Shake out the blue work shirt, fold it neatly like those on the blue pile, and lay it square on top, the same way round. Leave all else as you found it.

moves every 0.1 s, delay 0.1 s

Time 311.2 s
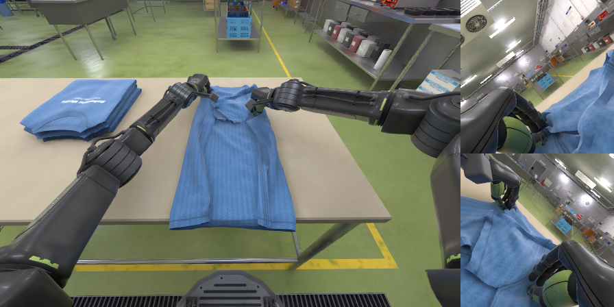C548 R524597392490594533472466590003t515538624i521556626m504556625r488557622l472559609e591544302 L475596429513579559484561422003t515462624i521444626m504444625r488444622l473442609e436574310 E500547

L500503512502500499500
L500501507501500499500e534480504
L496497504502498500500t499501501e529484501
L496498501502498501500t499501501
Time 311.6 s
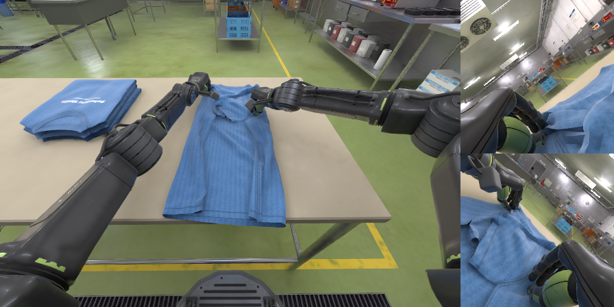C548 R524596392490594533472466590003t515538624i521556626m504556625r488557622l472559609e591544302 L475596434513577562485563424002t516462624i521444626m504444625r488444622l473442609e449566312 E500547

hold
Rt500494501
Lt499501500
L499499498
Rt500494502 L499498498
L498491499499500500500
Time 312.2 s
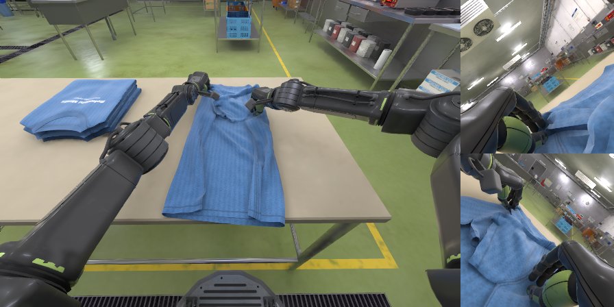C548 R524597392490594533472466590003t515538624i521556626m504556625r488557622l472559609e591544302 L474596435512577563486564425003t515462625i521444626m504444625r488444622l473442609e453564312 E500547

R500501498 L497481499t498500500e485497502
L495474496498500500500
L493474492496500500500t500499500
L492476489495501500500
